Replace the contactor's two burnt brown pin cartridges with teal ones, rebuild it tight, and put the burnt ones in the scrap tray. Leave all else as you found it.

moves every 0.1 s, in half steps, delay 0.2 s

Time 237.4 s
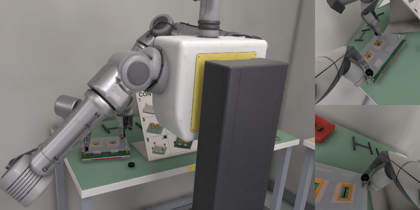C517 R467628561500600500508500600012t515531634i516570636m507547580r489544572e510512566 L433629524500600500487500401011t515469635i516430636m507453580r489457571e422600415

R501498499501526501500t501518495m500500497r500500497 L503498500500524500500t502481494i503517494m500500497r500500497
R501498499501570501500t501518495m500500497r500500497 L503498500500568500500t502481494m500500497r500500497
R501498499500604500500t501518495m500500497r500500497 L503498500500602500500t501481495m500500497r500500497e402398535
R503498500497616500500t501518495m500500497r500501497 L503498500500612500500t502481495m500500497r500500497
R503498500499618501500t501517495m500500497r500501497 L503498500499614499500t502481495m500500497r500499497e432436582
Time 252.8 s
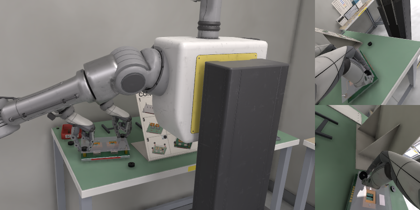C517 R466629559499600500599501490002t517539635i517568634m507547571r489545563e513539570 L432629522500600501400500501006t516467634i518437634m507452567r489453560e394569442

Rt501514495m500502499r500501499 L507496501t500491498
Rt501512496 Lt500492498
R511504502t501511496 Lt500492498
R512500505t499502499i500499500m500500502r500499503 Lt499499499i500498500m500500502r500502502
R512496505t497487501i499510502m500499505r500499506 Lt497511501i498485503m500501505r500503507
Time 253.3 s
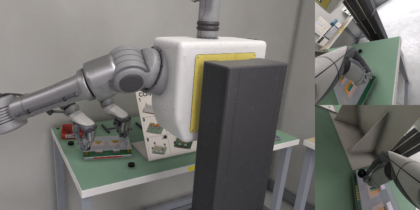C517 R466630560500600500591500459000t518547632i518563633m507548568r489546560e516543573 L432629524501600500406500534000t517458632i519445632m507452567r489453560e394570452

R510492504500502500500t496476502i498516503m500497509r500499508 L504496501t497520502i498477503m499501510r500501508
R507490504t496476501i499516502m500499509r500499506 Lt496521503i498479503m499501506r500502509
Rt497483500i499509501r500499505 L503496500t497516501r500501505
R501494499t499494500i500503500m500500502r500499504 Lt499505500m500500502
Rt500499500m500500502
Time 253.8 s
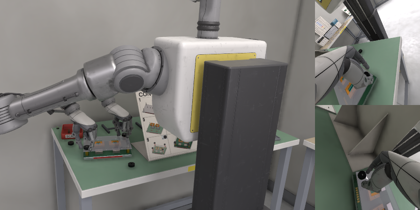C517 R467629561500600500591500458019t515527634i516577635m507546576r489545568e517542574 L433629524500600500406500534019t515474634i517424635m507453576r489455569e394570452

Rt500502500 Lt500498500m500500502
R504498498 Lm500500502
Rt500501500 Lm500500502
L503496500m500500502
hold
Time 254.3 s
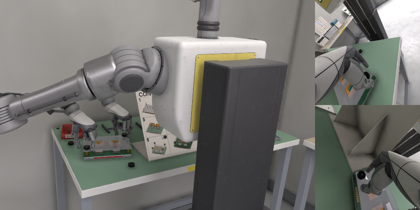C517 R467628561500600500591500458026t514522634i516580636m507547580r489544572e517542574 L432628524501600500406500534026t514479634i516420635m507453578r489457571e394570452

hold
hold
R506498503500470500500 L504500501500472500500
R509500505500438500500e474474475 L506500505500446500500
R507498504500420500500 L504500507500430500500
R507498504501418501500 L504500507500426500500
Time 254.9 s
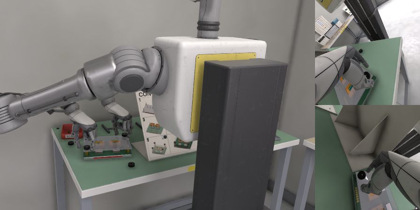C517 R467628561500600500591500459026t514522634i516580636m507547580r489544572e516541573 L432628524501600500405500532025t514478634i516420635m507453580r489457571e394570450

R510500507501422499500 L507500510500428500500
R512500511501430499500 L508500512501436501500
R510498510500448500500 L506498511501452501500
R507498507501468501500 L504498507503470500500
R504500501500484500500 L504498504503484500500
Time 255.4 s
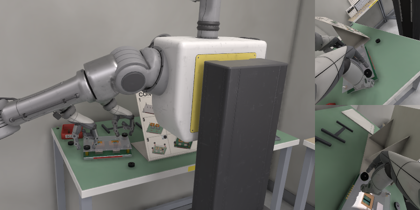C517 R469629563500600500595500532026t514522634i516580636m507547580r489544572e512531570 L433629527500600499405500468025t514478634i516420635m507453580r489457571e394570437

hold
hold
hold
Rt500501500i500498500 Lt500499500i500502500
Rt501505500i500495500 Lt501496500i500505500
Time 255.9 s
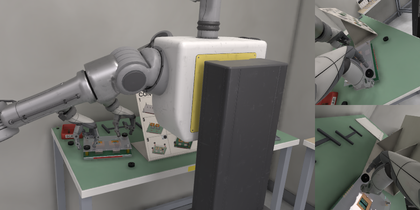C517 R469629564500600500589500546026t514522634i516580636m507547580r489544572e512529570 L434629528500600500411500454025t514478634i516420635m507453580r489457571e395570434

Ri500495500 Li500505500
R503498500t501504500i500495500 Lt501496500i500505500
Rt501504500i500495500 Lt501496500i500505500
Ri500495500 Li500505500
Rt501504500i500495500 Lt501497500i500505500
Rt501504500i500494500 Lt501497500i500506500
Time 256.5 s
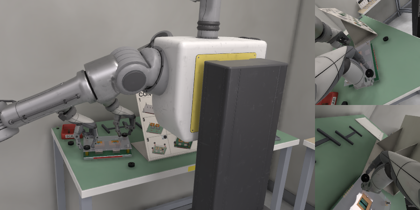C517 R469629564500600500589500546016t515528634i517573636m507547580r489544572e512529570 L434629528500600500411500454016t515473634i517427636m507453580r489457571e395570434

Rt501504500i500499500 Lt501496500i500506500
Rt500503499i500495498r500500499 Lt500497500i500504499
Rt501510497i502489496m500500497r500500497 Lt500491498i501510497m500500498r500500498
Rt501516495i502482494 Lt501484495i502516494m500500496r500500497
Rt501516495m500500496r500500497 Lt501483495i503517494r500500497
R501498499t501516495i502483495m500500497r500500497 L500498497t501482495i503518494m500500497r500500497
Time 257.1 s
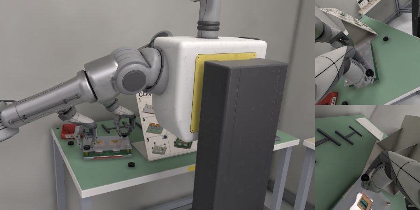C517 R469629564500600500589500546012t515530634i517570635m507547579r489544571e512529570 L434629528500600500411500454013t515471634i516431636m507453579r489457571e395570434

R500498494t501516495m500500497r500500497 L498498496t501482495m500500497r500500497
R497496492t501516496m500500497r500500497 L497498492t501483495m500500497r500500497
R494496489t501515496m500500497r500501497 L494498489t501483495m500500497r500500497
R491498486t501514496m500500497r500501497 L491498486t501484496m500500497r500499497
R490498485t500514496i503482494m500500497r500501497 L490498485t500485496i503520494m500500497r500499497
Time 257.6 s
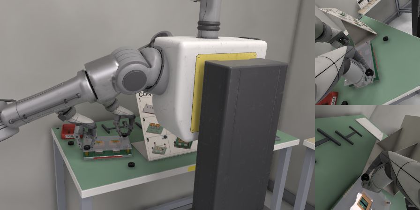C517 R469629564500600500589500546010t516532634i516570636m507547574r489544565e511529569 L433629527500600500411500454011t515469634i516430636m507453573r489456565e395570433

R490498485t500513496m500500497r500501497 L490498485t500486496m500500497
R490498485t500512496m500500497 L491500486t500487496m500499497r500499498
R491498486t500511496m500501498r500501498 L491500489t500488496
Rt500512496 L494498492t500487496r500499499
R497498494t500512496 Lt500487496m500499499r499499499
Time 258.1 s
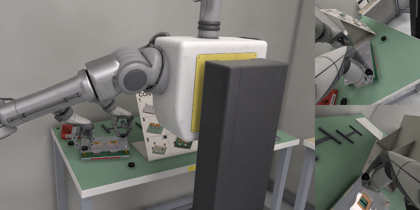C517 R467629561501600500589499546010t516534633i516571636m507547569r489546561e510530567 L431629525500600501411501454010t516467633i516429636m507452569r489455561e395568430

Rt500513496 Lt500486496
Rt500512497 Lt500487496
Rt500512497 Lt500487496i504521493
R501498499500500500500t500512496 Lt499487496
Rt500512496 Lt499487496
Rt500513496 Lt499487496
Rt500513496 Lt499487496
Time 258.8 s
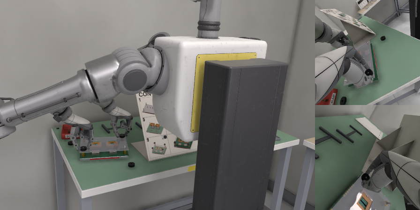C517 R466629561501600500589499546010t516533633i516571635m507548568r489546560e509530566 L430629524500600500411500454010t516468633i517430636m507451567r488454560e395568430

Rt499511497i502484495 Lt499489497i501517495
Rt500505499i501493499 Lt500495499i501507498
R500496497t500499500i500501500 Lt500501500i501500500
R498496496500502503500 Li501499500
R500498497t500499500 Lt500501500
Rt500498500i500499500 Lt500501500i500500499
Rt499497500i500500499 Lt500503500i500499500
Rt499494500i500504499m500499502r500499502 Lt499506500i500494499m500501503r500501502
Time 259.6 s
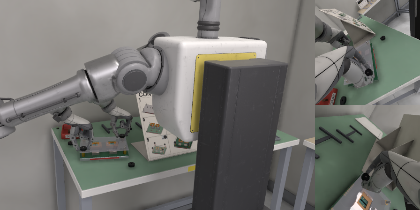C517 R466629560500600500589500546013t516532633i516574636m507548568r489546560e509530566 L430629524500600500411500454013t515469633i518428636m507451567r488454560e395568430

Rt499494500i500505499m500499506r500499506 Lt499508500i499492499m500502507r500501506
Rt499495501i500505500m499500506r500497507 Li498494499m500502508r501502508
Rt499497501i500502501m499500507r500498507 Li499498500m500501508r501502507
Ri500500501m500500506r500499505 Lt500501501m500500506r501501505
Rt500499500r500500504
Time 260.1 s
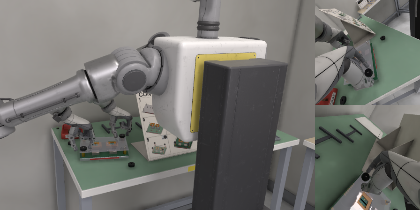C517 R466629560500600500589500546022t514525634i516579635m507547573r489544565e509530566 L430629524500600500411500454023t514476633i517420635m507453574r489455566e395568430

R503488500 L504490498i500501500r500500502
R501478499500498500500m500500502 L501478499
R501468490500492500500 L494464503500498500500
R498468479500484500500 L482460511500494500500
R494476459500470500500 L461468524500488500500
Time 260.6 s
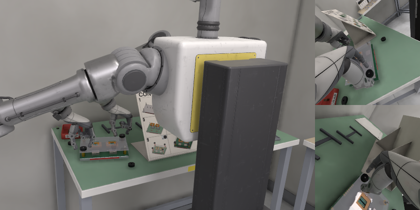C517 R466627561500600500589500546024t514523634i516579636m507547579r489543571e509528567 L430627524500600500411500454024t514477634i517421635m507453580r490457571e394567430

R495488441500454500500e485494481 L439482539500484500500
R504496425501440499500e493512490 L434492562500478500500
R518498422500434500500e496514496 L442498583499476501500
R532500418500432500500e499516499 L461498584499478501500
R540500419500432500500e497522500 L476498570500482503500
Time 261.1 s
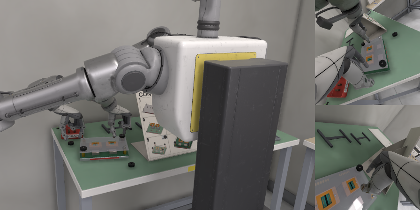C517 R465622547500600500565499576024t514523634i516579636m507547580r489543571e507524564 L417621535501600500418501442024t514477634i517421635m507453580r489457571e393564434

R542500416500432500500e500530503 L482504563501484501500
R542496416500432500500e503540503 L484510567503484503500e506514535
R542506419500434500500e506560505 L487532564501484501500e513532556
R538510426500438500500e507570501 L488548554500488503500
R533528441500452500500e510578501 L496556534500492503500
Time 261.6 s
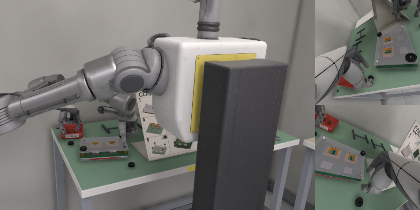C517 R475622526500600500509500600024t514523634i516579636m507547580r489543571e508530564 L410623553501600500428500430024t514477634i517421635m507453580r489457571e393569450

R525544458500464500500e515588498 L499546516
R516548474500478500500e520584499 L500528503
R509542484e520568502
R505526494e514542502 L503500500
R504512498e509518503
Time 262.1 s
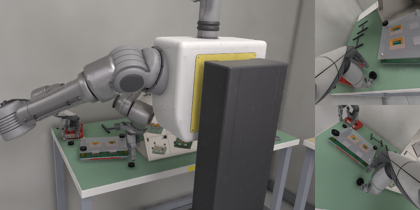C517 R480631514501600500474500597024t514523634i516579636m507547580r489543571e511550565 L408634560500600500432500427024t514477634i517421635m507453580r489457571e397576457

R504502501501500501500
hold
L503500497
R501506501e507510507 L501506499
R501518501e512524505 L501518499
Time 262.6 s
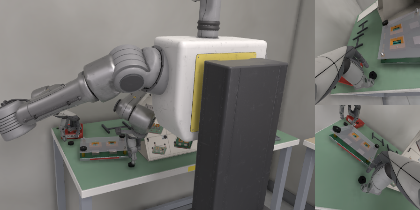C517 R481634514500600501474499597024t514523634i516579636m507547580r489543571e512556564 L408634560500600500432500427024t514477634i517421635m507453580r489457571e397576457

R503526503e514532502 L501526499
R503528500e514532502 L503526500
R503518500e511522502 L503516500
hold
hold
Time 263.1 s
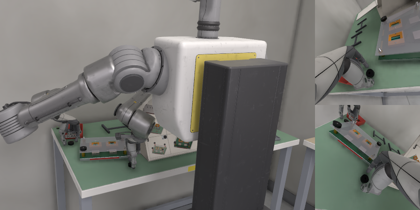C517 R481639515500600501474499597024t514523634i516579636m507547580r489543571e515561565 L408639560500600500432500427024t514477634i517421635m507453580r489457571e398578457

hold
Rt500503500i500495499 Lt501496500i500502500
Rt501505500i500493499 Lt501494500i500504500
Ri500494500
Rt501504500i500496500 Lt501495500i500504500
Rt501504500i500496500 Lt501495500i500504500
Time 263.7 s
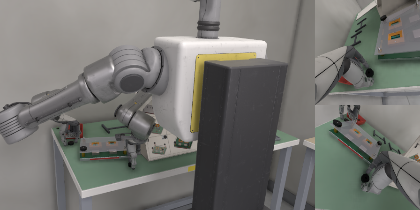C517 R481640515500600501474499597018t515526634i516574635m507547580r489543571e515563565 L408640560500600500432500427018t515473634i517424635m507453580r489457571e398579457

Ri500495500 Lt501495500
Rt501504500i500495500 Lt501495500i500504500
Rt500501500i500499500 Lt501495500i500504500
Rt500505499i501495499m500500498r500500499 Lt500498499i499501500
Rt500508498i501492498m500500496r500500497 Lt500494498i500505499m500500499r500500499
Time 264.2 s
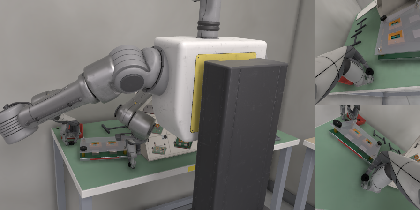C517 R481639515500600501474499597012t515530634i516570636m507547580r489543571e515563565 L408640560500600500432500427011t515468635i517428635m507453580r489457571e398579457

Rt500508498 Lt501491497i501508498m500500496r500500497
Rt501510498i501491498m500500497r500500497 Lt500491498
Rt500509498i501491497m500500497r500500497 Lt500491498i501509498m500500496r500500497
Rt500509498m500500497r500500497e507508504 Lt500492498m500500497r500500497
R501496499t500509498m500500497r500500497e512516505 L504496498t500492498m500500497r500500497
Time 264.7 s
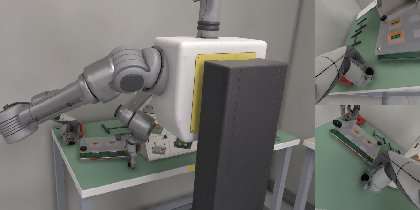C517 R481639515500600501474499597011t515531634i516569636m507547576r489543568e515563565 L408640560500600500432500427009t516466634i517428636m507453576r490457568e398579457

R503494497t500509498m500500497r500501497e513518507 L503494500t500492498m500500497r500500497
R504492498e513516507 L503490500t500492498m500500497r500499497
R503488500t500509498m500500497r500501497e512514505 L503486500t500492498m500500497r500499497
R503484500t500509498m500500497r500501498e510510507 L503482500t500492498m500500497r500499497
R503478500t500509498r500501498e509506508 L501476499t500492498m500499498
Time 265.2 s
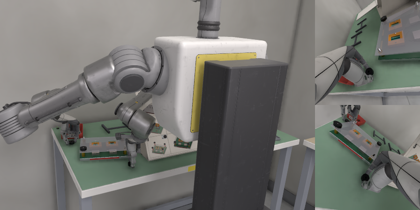C517 R481638514500600500474500597011t515531634i516569635m507547572r489544563e518566565 L408639560500600500432500427009t516466634i516428635m507453572r490456564e398578457

R503476500t500509498m500501498r500501499e507504507 L501474499t500492498m500499498r500499498
R503484500t500509498r500502499 Lt500492498m500499499
Rt500509498 L503494500t500492498m500499499r499498499
Rt500509498 Lt500492498
Rt500509498 Lt499492498
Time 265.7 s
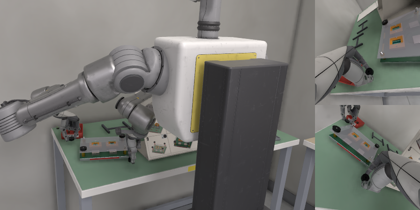C517 R481634514500600500474500597012t515531634i516569635m507548568r489546560e519568566 L408635560500600500432500427010t516466634i516428635m507452568r489454560e397576457

R503496500t500509498 L501490499t499492498
R503486500t500509498 L501476499t499492498
R503474500t500509498 L504458498500498500500t499492498
R503460500t500509498e488464508 L507446498501494499500t499492498
R501452501500498500500t500509498e482444511 L511442497501484499500t499492498
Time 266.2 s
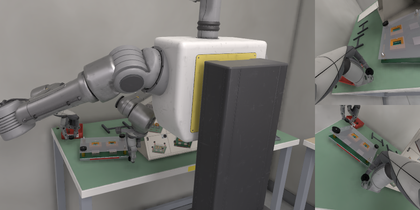C517 R481632515500600501474499597012t515531634i516569635m507548568r489547560e519567566 L408632560500600500432500427010t516466634i516429635m507451568r489453560e397575457

R496452510500494500500t500509498e484430515 L521452489500464500500t499492498
R491460522500488500500t500509498e490418523 L532468483497442500500t499492498
R486472536500482500500t500509498e497402530 L540486480499424499500t499492498e517538453
R481482550500476500500t500509498e510402536 L549494480500416500500t499492498i502509498e533566462
R475490562499472499500t500509498e529422546 L552498480501412501500t499492498e547584476
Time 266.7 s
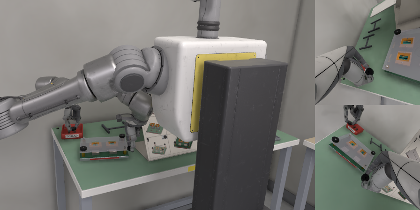C517 R479622518500600501468499595012t515531634i516569635m507548568r489547560e516553569 L412621557500600499458499409010t516466634i516429635m507451568r489453560e395572450

R475498565499470499500t500509498 L547500481501412501500t499492498
R481506556499476501500t500509498 L543506483501420501500t499492498
R486512539500482503500t500509498 L536512485500436500500t499492498
R492516520500490500500t500509498 L524520489499460501500t499492498
R499514507500496500500t500510498 L512520492499480501500t499492498
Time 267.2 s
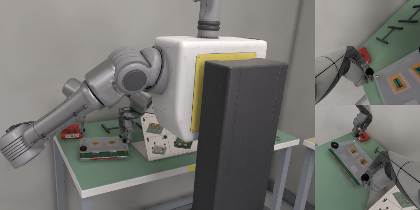C517 R473622532500600500448500585012t515531634i516569635m507548568r489547560e521536579 L423621553501600501530500405010t516467634i517429636m507451568r489453560e406591445

R501508501t500510498 L506514497t499492498
Rt500509498 L504504498499498501500t499492498
Rt500509498 Lt499492498
Rt500509498 Lt499492498
Rt500509497 Lt499492498
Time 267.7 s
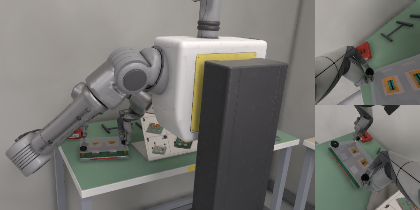C517 R472624534500600500445500584011t515531634i516569635m507548568r489547560e523536580 L425624552501600500543500410010t516467634i517429636m507451568r489453560e412598446

R503500497t500509497 L500500500t499492498
R504502496t500509498 L500504500t499492498
R503504497t500509498 L501504499t499492498
R504504498t500509498 L501504499t499492498
R503504500t500509498 L503502500t499492498
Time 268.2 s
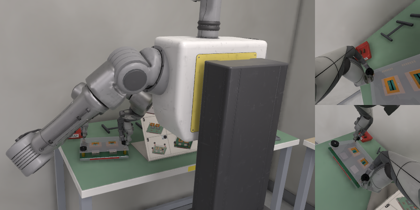C517 R472625534500600500445500584012t515531634i516569635m507548568r489547560e523536580 L425625552501600500543500410010t516467634i517429636m507451568r489453560e412598447

R503504500t500509498 L503504500t499492498
R503506500t499509498 L504504498t499492498
Rt499509498 L503504497t499492498
R503502497t499509498 Lt499492498
Rt499510498 Lt499492498
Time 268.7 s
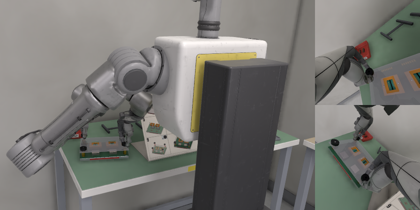C517 R472626534500600500445500584012t515531634i516569635m507548568r489547560e523537580 L425627552501600500543500410010t516467634i517429636m507451568r489453560e412599446

Rt499510498 L503498500t499492498
Rt499509498 Lt499492498
R503500500t499509497 Lt499492498
R503502500t499509497 L503502500t499492498
R504504498t499509497 L503504500t499492498
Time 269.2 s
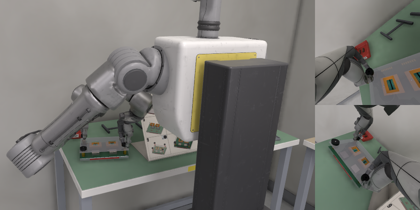C517 R472627533500600500445500584012t515531634i516569635m507548568r489547560e523538580 L425627552501600500543500410010t516467634i517429636m507451568r489453560e412599446

R504504498t499509498 L504504498t499492498
R503504500500516500500t499509498 L504502498500518500500t499492498
R501502499500560500500t499509498 L504500498500560500500t499492498
R503500497500598500500t499509498e459536456 L503500497500598500500t499492498
R503500497500616500500t499510498e440504438 L503500497500616500500t499492498
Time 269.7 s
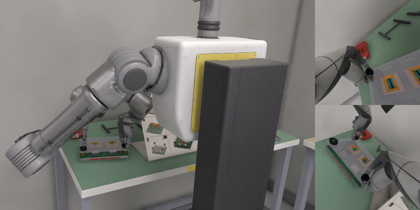C517 R472628534500600500452500588012t515531634i516569635m507548568r489547560e523539579 L425628552500600500534500406010t516466634i517429636m507451568r489453560e412598445

R501498499503600500500t499509498e444476445 L503498497501600499500t499492498
R501498499503558500500t499509498 L501496499503556497500t499492498
R503498500500520500500t499508498 Lt499492498
Rt499509498 L504496498500504497500t499492498
Rt499508498 Lt499492498i501509497
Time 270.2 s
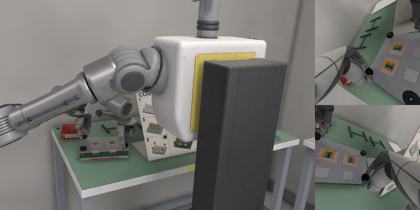C517 R472628533500600501525500597011t515532634i516569635m507548568r489547560e512541568 L425628552499600500462500407010t516466634i517429636m507451568r489453560e397576443

Rt499509498 Lt499492498
Rt499509498 Lt499492498
Rt499507498i501492498 Lt499493498i501508498
Rt500503499i501497499 Lt499497499i500503499
Rt500499500i500501500 Lt500501500i500500501
Li500499500
Rt500499500i500501500 Lt500501500
Rt500499500 Lt500501500i501499499
Rt500498500i500502500 Lt500502500i501498500
Rt499494500i500506500m500499502r500499502 Lt499507500i500494500m500501502r500501502
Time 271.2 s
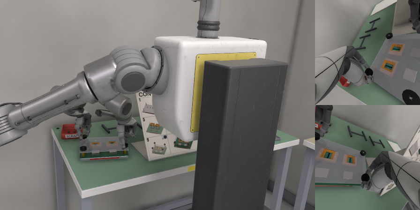C517 R472628533500600500525500597014t515530634i516571635m507548568r489547560e512541568 L425628552501600500461500408013t515468634i516426635m507451568r489453560e396575443

Rt499493500i500507500m500499506r500497506 Lt498510500i499492501m500501506r501502506
Ri500506500m499498508r500497507 Li499495500m500501506r501503507
Rm499499508r500498507 Li500499500m499500507r500502507
Rm499500506r500499505 Lm499500506r500501505
Rt500499500 Li500501500m500500505
Rr500500502 Lr500500502
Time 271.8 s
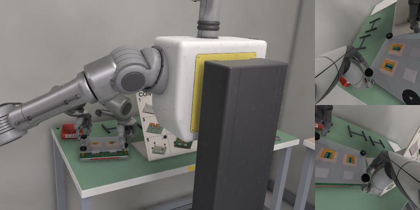C517 R472628533500600500525500597024t514523634i516579635m507546575r489544567e512541568 L425628552501600500461500408025t514478634i516419636m507453573r489456566e396575443

Lm500500502
Rm500500501
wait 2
R501496487 L500498492
R499496475 L496496480
R506496467e495528487 L503496470
